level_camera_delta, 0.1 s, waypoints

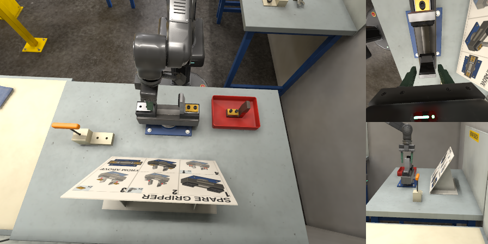R -103 536 313, -13 99 1, -3 0 -100, 56. Camera 719, 2 92 39, 100 -2 0

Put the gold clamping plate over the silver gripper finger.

R508436502499500501500
